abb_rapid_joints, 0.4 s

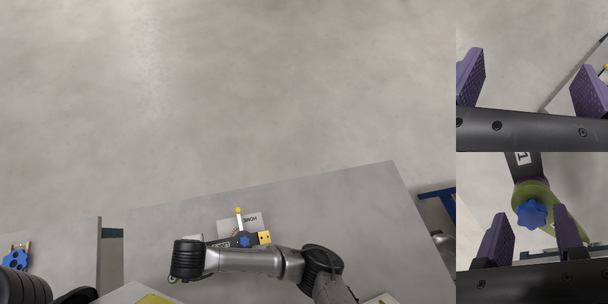R joints 27 3 -96 117 -152 108 167, 134 87 200, 0 0 -100, -87 -49 0, 45. L joints 71 118 -25 126 -58 69 -7, 283 451 787, 76 -19 -62, -40 -89 -21, 94. Torso joints 625. Base. Head 20 69. Camera 213 19 898, 34 13 -93, 34 -94 0
T_ROB_R: MoveAbsJ [27.2,3.1,-96.0,116.6,-151.7,107.9,167.1], vmax, fine, tool0;
T_ROB_R: g_MoveTo 44.7;
T_ROB_L: MoveAbsJ [70.7,118.3,-25.3,125.6,-58.4,69.2,-6.6], vmax, fine, tool0;
T_ROB_L: g_MoveTo 94.0;
Set_torso [625.1];
Set_base [0.0,0.0,0.0];
Set_head [20.1,68.8];

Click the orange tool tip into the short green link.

T_ROB_R: MoveAbsJ [33.0,16.8,-100.2,127.7,-147.5,99.5,152.7], vmax, fine, tool0;
T_ROB_R: g_MoveTo 37.7;
T_ROB_L: MoveAbsJ [70.7,118.2,-25.2,125.5,-58.3,69.3,-6.6], vmax, fine, tool0;
Set_base [0.1,0.0,0.0];
